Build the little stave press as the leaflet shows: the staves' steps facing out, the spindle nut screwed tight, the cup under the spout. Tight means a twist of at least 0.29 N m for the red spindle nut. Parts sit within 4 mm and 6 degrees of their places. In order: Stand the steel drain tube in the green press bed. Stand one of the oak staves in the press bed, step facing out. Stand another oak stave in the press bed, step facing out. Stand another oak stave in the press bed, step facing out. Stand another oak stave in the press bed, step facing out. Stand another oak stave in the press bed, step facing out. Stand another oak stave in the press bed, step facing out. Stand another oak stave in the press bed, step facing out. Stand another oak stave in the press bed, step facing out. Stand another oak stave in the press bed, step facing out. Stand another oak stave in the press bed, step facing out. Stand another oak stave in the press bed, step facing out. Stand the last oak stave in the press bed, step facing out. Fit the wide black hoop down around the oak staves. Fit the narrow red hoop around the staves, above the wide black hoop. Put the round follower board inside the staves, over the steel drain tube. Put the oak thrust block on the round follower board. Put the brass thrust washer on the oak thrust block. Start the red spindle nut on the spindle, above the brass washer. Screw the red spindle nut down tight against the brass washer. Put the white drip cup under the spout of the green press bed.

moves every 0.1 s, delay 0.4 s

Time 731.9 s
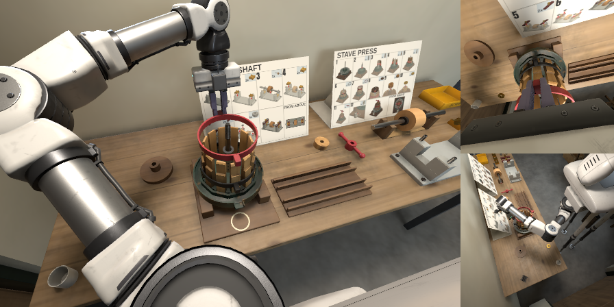C550 R491583361504598483597500526014e431536302

R501501498494500499500
R501504499494500499500
R500507499496500499500
R500509499
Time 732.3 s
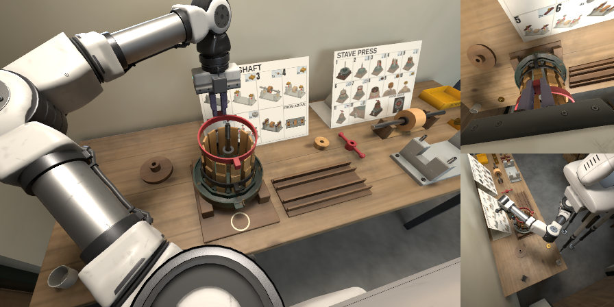C550 R491583361503599487596500526013e430536301

R500510499
R500511499
R500513499
R500517500
